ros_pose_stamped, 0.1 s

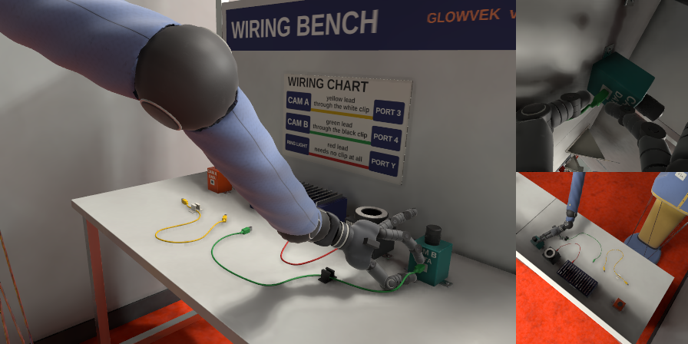R 868 -734 49, 75 -51 -42, 58 20 79, 77, tips 0 -29 177, 15 127 155, -15 15 178. Base. Camera 36 -1150 518, 63 73 -28, 76 -65 1
pose: {position: {x: 0.8684, y: -0.7343, z: 0.0493}, orientation: {x: 0.620, y: 0.571, z: 0.120, w: 0.524}}
gripper: {position: 0.0767}
thumb: {thumb_x: 0.0000, thumb_y: -0.0285, thumb_z: 0.1768}
index: {index_x: 0.0152, index_y: 0.1266, index_z: 0.1550}
middle: {middle_x: -0.0152, middle_y: 0.0149, middle_z: 0.1777}
base: {forward: 0.0000, left: 0.0000, turn_left: 0.000}

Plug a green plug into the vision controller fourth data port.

pose: {position: {x: 0.8668, y: -0.7276, z: 0.0529}, orientation: {x: 0.620, y: 0.571, z: 0.120, w: 0.524}}
thumb: {thumb_x: 0.0000, thumb_y: -0.0285, thumb_z: 0.1763}
index: {index_x: 0.0152, index_y: 0.1272, index_z: 0.1552}
middle: {middle_x: -0.0152, middle_y: 0.0146, middle_z: 0.1776}
